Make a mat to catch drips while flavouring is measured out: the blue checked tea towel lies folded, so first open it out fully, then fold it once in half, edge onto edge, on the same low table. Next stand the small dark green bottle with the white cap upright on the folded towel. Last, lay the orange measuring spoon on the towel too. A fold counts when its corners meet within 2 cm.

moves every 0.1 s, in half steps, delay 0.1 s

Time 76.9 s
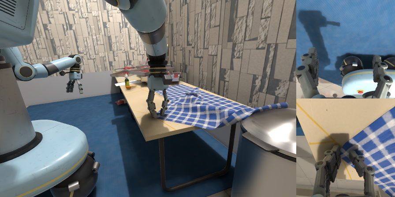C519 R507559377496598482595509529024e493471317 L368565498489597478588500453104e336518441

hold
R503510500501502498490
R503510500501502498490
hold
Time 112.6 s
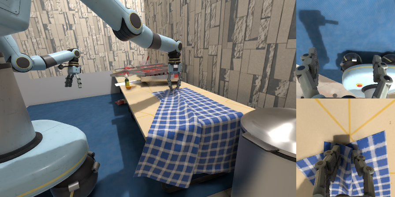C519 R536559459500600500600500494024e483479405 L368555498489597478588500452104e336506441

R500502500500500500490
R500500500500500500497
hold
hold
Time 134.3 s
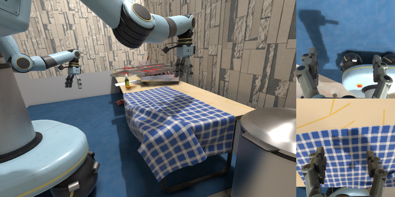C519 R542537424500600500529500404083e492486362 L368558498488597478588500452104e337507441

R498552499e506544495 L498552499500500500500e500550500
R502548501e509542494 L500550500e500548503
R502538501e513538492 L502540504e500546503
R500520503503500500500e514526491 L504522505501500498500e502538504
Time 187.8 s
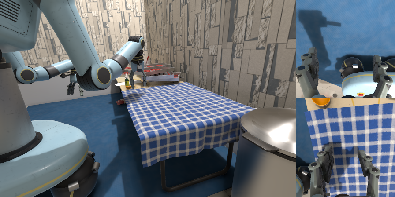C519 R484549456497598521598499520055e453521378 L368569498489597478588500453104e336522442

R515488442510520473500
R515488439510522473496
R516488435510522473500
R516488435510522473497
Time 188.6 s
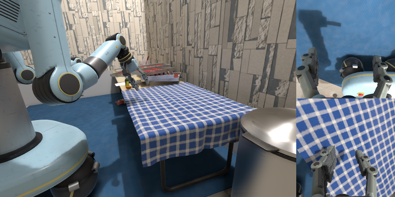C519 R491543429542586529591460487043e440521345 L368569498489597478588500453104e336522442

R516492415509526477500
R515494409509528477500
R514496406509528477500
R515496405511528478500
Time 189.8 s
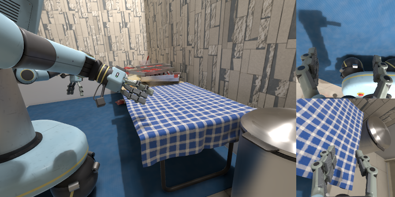C519 R497539370585553509543442431043e437481293 L368569498489597478588500453104e336522442

R484518394522526494500
R480522399524524495500
R475534409526522495500
R468548425529518494500
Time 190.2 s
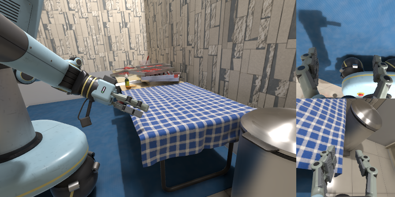C519 R494543348587548504529454416043e437466286 L368569498489597478588500453104e336522442

R461564439532514496500
R457574451534510498500
R462580467534504498500
R472582484534498498500
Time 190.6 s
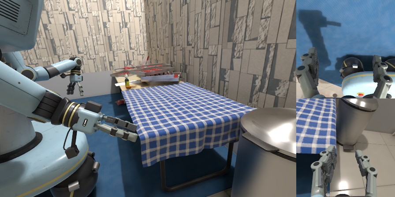C519 R485557335589545507520474405043e421466287 L368569498489597478588500453104e336522442

R482582501532492496500
R489576512530488497500
R495560514521488498500
R497540508514492498500
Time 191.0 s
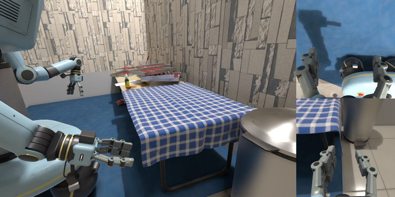C519 R482573336589539522526495403043e415478294 L368569498489597478588500453104e336522442

R499520504507496500500
hold
R500502500
hold
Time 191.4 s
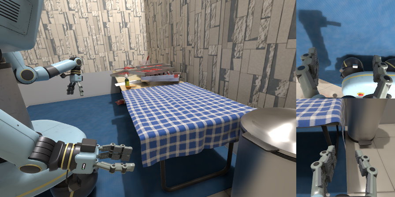C519 R482576337589538526528500404043e415482296 L368569498489597478588500452104e336522442

R502502501500500500495
R510506503
R521512508500500500494
R533520512
R541522515
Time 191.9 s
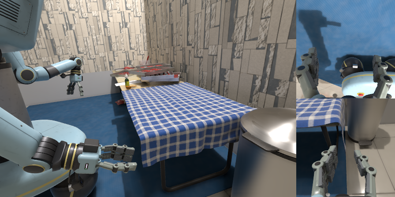C519 R484577337589538526528500404037e417483297 L368569498489597478588500453104e336522441

R541520515
R536518512
R527514507
R518510506
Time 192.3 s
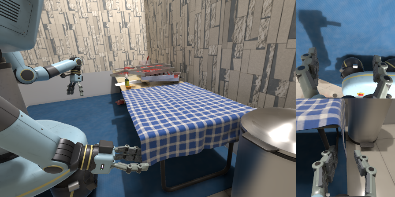C519 R491581340589538526528500404037e423488299 L368569498489597478588500452104e336522442

R509506502
R504504501
hold
R499502502500500500462
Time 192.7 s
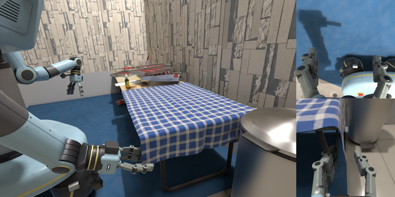C519 R495582341589538526528499404037e425489299 L368569498489597478588500452104e336522442

hold
hold
hold
hold
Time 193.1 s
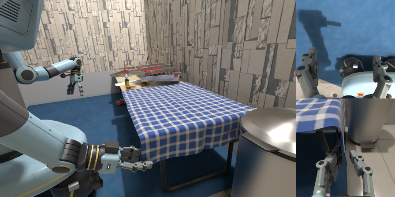C519 R495582341589538526528499404018e425489299 L368569498489597478588500453104e336522441

hold
hold
hold
hold
R502502497497498498500
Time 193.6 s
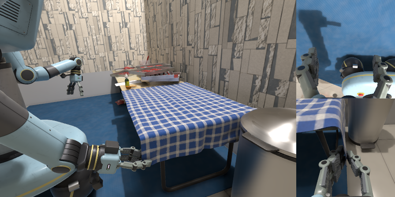C519 R495582341589538526528499404002e425489299 L368569498489597478588500453104e336522441

R503500492491496496500
R505498486482492491500
R506496482475490489500
R508494479472488487500
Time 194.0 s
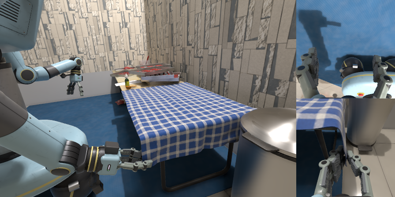C519 R496582339589536526532489406002e425489299 L368569498489597478588500452104e336522441

R508494479471488486500
R507494478469488485500
R507494478469488485500
R508494476469486485500
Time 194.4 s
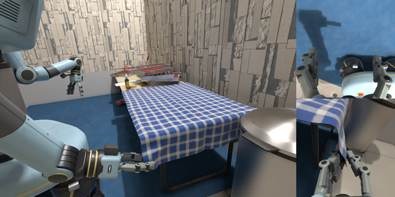C519 R497580336590533527537469413002e427488298 L368569498489597478588500453104e336522441

R508494479468486486500
R508492479468488486500
R506490482471486486500
R505486486472484487500
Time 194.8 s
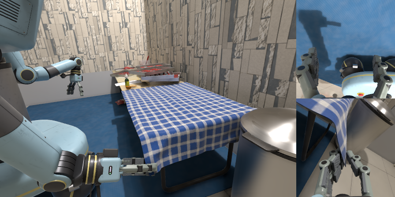C519 R499578330591530529541443429002e429486297 L368569498489597478588500452104e336522441

R504482488471484489500
R502480491469484487500
R502480491472482487500
R503480492472482487500
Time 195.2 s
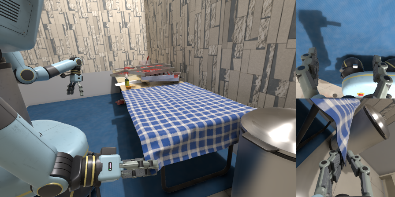C519 R500573328590528534543426448002e431483294 L368569498489597478588500452104e336522442

R502480491471482489500
R500478493471482489500
R500478493471482489500
R502480491472482487500
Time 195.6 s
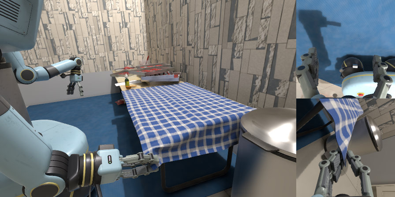C519 R500568327587529540542414471002e434477291 L368569498489597478588500453104e336522442

R503482492474484488500
R501488496480488493500
R500492497488492496500
R500498497495496496500
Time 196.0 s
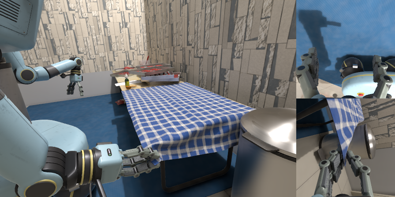C519 R500565325584530545538408490002e438471288 L368569498489597478588500453104e336522441

hold
hold
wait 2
R502496501e504488495 L502494501e501492498
R502482501e503476492 L503478502503500500500e503478500
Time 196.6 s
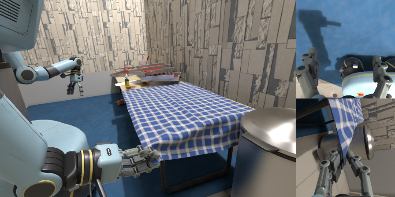C519 R500564325584529545537407491002e438471288 L368569498489597478588500452104e336522442

R502466501e501462488 L502462504e500462500
R500454503e502452484 L500450503e499452502
R500448503e503446482 L499446502e500450503
R500452500e502448484 L500450500e500452500
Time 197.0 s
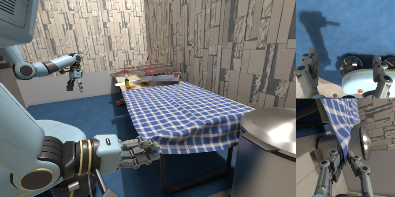C519 R501557326584529545537407491002e438464286 L368561499489597480588500452104e337515442

R500460497501500498500e499456487 L500460500e500452500
R500462497e498458489 L500462500e498454499
R498462499e499458487 L498464499e498454499
R498462499e499456487 L498466499e498454499
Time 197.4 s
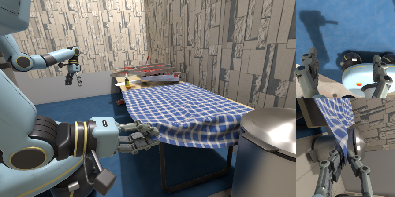C519 R501547326584529545536407491002e438455284 L368551499489597479588500452104e337505442

R500466497499500502500e498458489 L500470497e498454499
R498474496e496466492 L498478496e500454497
L498492496497500500500e498472499
R498500499
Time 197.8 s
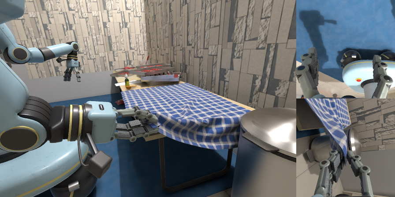C519 R501540325584530545537408491002e437448282 L368545498489597479588500452104e337495441

L500504500500500500500
L502498501
hold
hold
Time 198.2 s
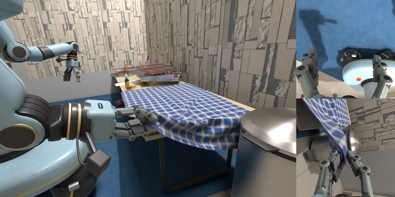C519 R500539325584530545537408491002e437447282 L368545498489597479588500452104e336494441

hold
hold
hold
hold
hold
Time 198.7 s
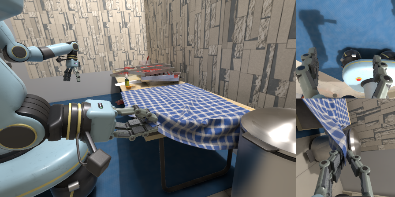C519 R500539325584530545537408491002e437447282 L368545498489597479588500452104e336494441

hold
R504496505495498496500
R507488510489498492500
R515478521481498486500
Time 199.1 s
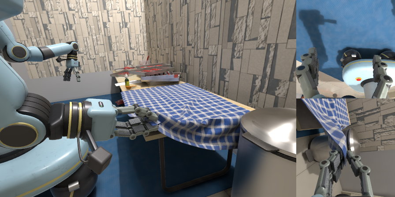C519 R501539326584529545536407494002e437447282 L368545498489597479588500452104e336494441

R521470528476496482500
R527464535471494479500
R527462537469494477500
R526460539471496476500
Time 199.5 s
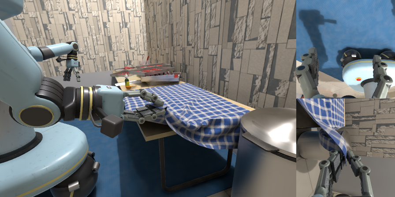C519 R505533331586527543525404510002e442444281 L368545498489597479588500452104e336494441

R526460539471496476500
R526460539468496476500
R524462542467496478500
R523460549467496481500
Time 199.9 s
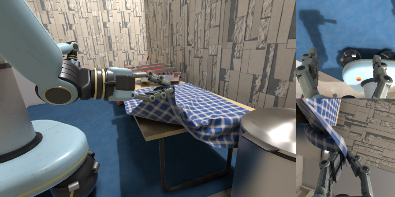C519 R511524340589521540508406532002e449442282 L368545498489597479588500452104e336494441

R522458558466498482500
R518460563463500486500
R517460567464502488500
R516460569463500490500
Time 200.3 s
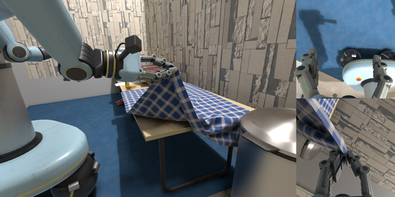C519 R515515352591519537496416555002e458441284 L368545498489597479588500452104e336494441

R514460572463498490500
R505464578466494492500
R496470586470490497500
R487474592472486501500
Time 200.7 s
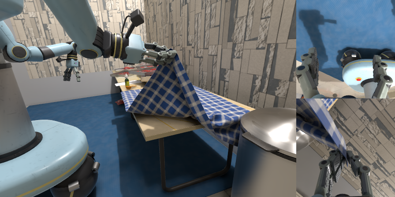C519 R518505369592523532489436576002e466443288 L368545498489597479588500452104e336494441

R481478597474482505500
R478480598475480507500
R473484597474478508500
R466494594476476509500
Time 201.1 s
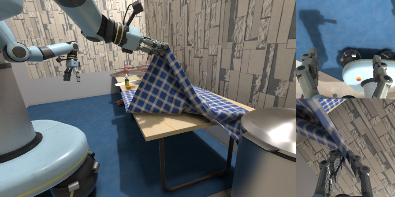C519 R514501387588532536483449585002e465453293 L368544498489597479588500452104e336494441

R459508589481474513500
R450526582483470517500
R440540578486468519500
R437546575487468521500
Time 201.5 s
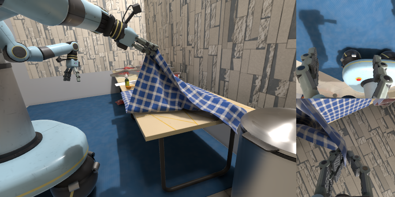C519 R504503408575547546470462588002e452471302 L368544498489597479588500452104e336494441

R438550571488468523500
R438558561485468524500
R442566549482470521500
R447576538477472521500
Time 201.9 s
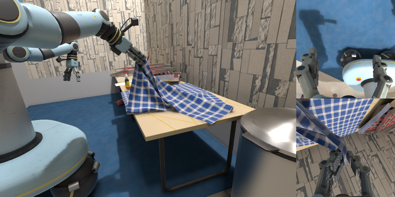C519 R491513422556563555457465583002e437484314 L368544498489597479588500452104e336494441

R450584528476474519500
R451588523474474518500
R452586522474474518500
R455584521476476519500
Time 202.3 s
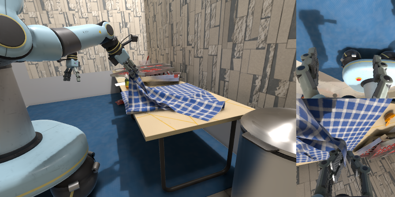C519 R481530429537578551446473580002e429491325 L368544498489597479588500452104e336494441

R460580520479480519500
R469574519480484517500
R477568518484488515500
R483562517487492515500
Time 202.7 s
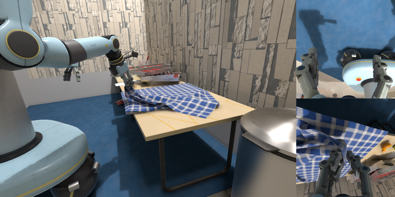C519 R474546433520589542439478576002e426495337 L368544498489597479588500452104e336494441

R485556514488494513500
R490542510491494508500
R492528507495496506500
R496514502
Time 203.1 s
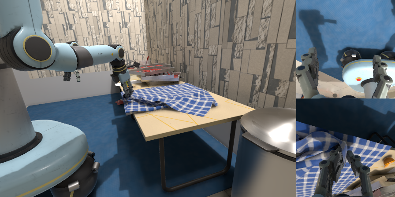C519 R471556436511593536437479575002e427497345 L368545498489597479588500452104e336494441

R499506502
R500502500
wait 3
R499504502500500500512
R499504502500500500527
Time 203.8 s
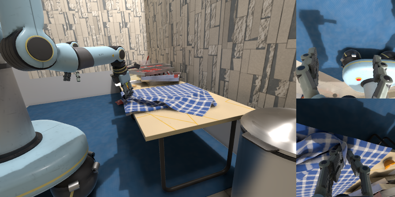C519 R471557436509593535437478575002e428497346 L368545498489597479588500452104e336494441

R498506503
R495506506500500500526
R492508511
R490506517498500499505
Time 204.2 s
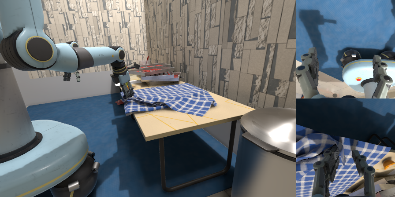C519 R470558437509593535437478575036e427497347 L368544498489597479588500452104e336494441

R487494525
R488480526500500500503
R501454518
R517436500500502500500
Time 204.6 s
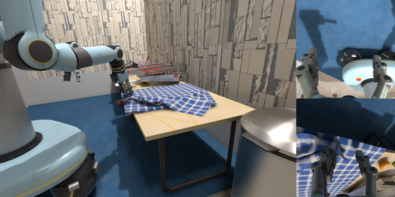C519 R468556441510593534437479575046e424498352 L368545498489597479588500452104e336494441

R538438476496506502500
R556450457494510505500
R570462442491512506500
R575466436490514507500
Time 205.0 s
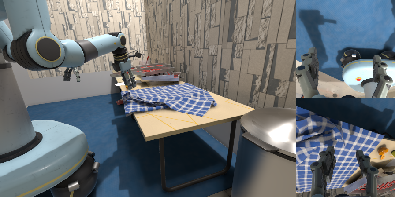C519 R475543438510594532441480578047e433497349 L368545498489597479588500452104e336494441

R577468432488516506500
R577470432488516506500
R577478432488514506500
R577486432489514505500
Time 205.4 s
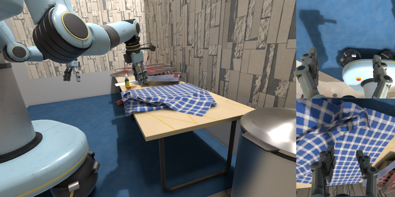C519 R491536424508597523451484585047e458490337 L368545498489597479588500452104e336494441

R578498431489516505500
R578506428490516507500
R578510428490516507500
R578510428488516506500
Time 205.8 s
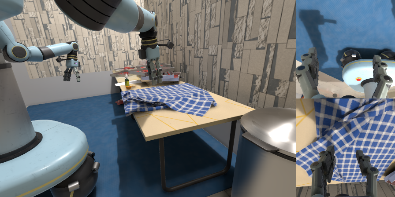C519 R508534409506599515461488591047e478474326 L368545498489597479588500452104e336494441

R578510428489516505500
R578510428489516505500
R578508428488514506500
R577510430488514506500
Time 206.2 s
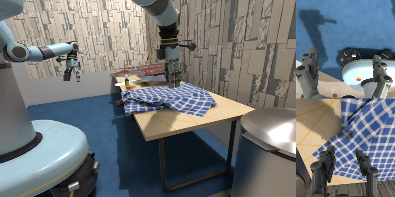C519 R524535394503600507473494596047e490460320 L368544498489597479588500452104e336494441

R574522433490512503500
R566534437494510501500
R551540451
R534536468
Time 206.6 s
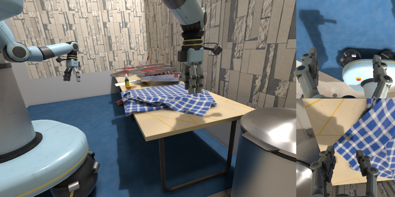C519 R540539380500600500482500598047e493456321 L368545498489597479588500452104e336494441

R515524483
R504510495498500499500
hold
hold
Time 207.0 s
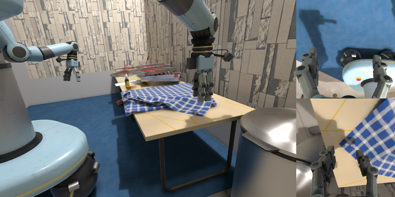C519 R545544375500600500483500599047e492458323 L368544498489597479588500452104e336494441

hold
hold
R498508499 L498508499
R500522497e503512500 L498524499e500520500
R500540497499500502500e507524500 L497542498499500502500e500538500
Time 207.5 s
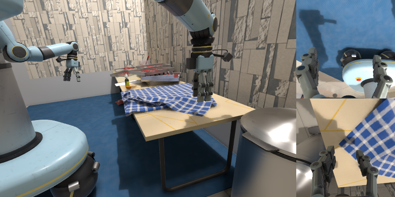C519 R545544375500600499483501599047e492459323 L368545498489597479588500452104e336494441

R498552499e510532500 L500552497e500550500
R500548500e511528498 L502546501e502548501
R502540501e514520495 L502538501e500546503
R503524502501500498500e516506495 L500524503501500498500e500538503
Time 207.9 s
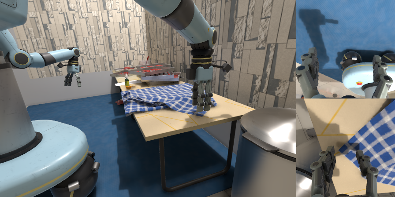C519 R544553374499600499483501599047e493466324 L368553497488597478588500452104e337503441

R502508504e512494494 L500508503e499520502
hold
hold
hold
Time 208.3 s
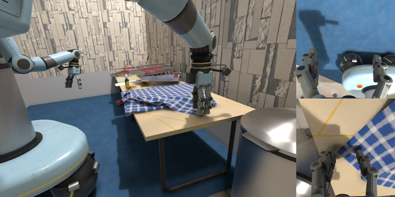C519 R545556375500600499483501598047e495467323 L368557498489597479588500452104e336508441

hold
R502506497503502500500
R504510495504506501500
R504510495506508502500 L500502500
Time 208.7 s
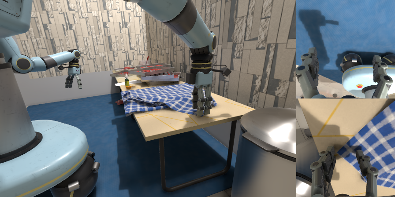C519 R545557375500600500483500599047e495467323 L368557498489597478588500452104e336508441

R502510497507506500500
hold
hold
hold
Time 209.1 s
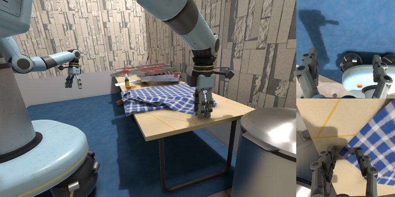C519 R545558374500600504487496599047e495466322 L368557498489597478588500452104e336508441

R500510500
R500518500
R500516500
hold
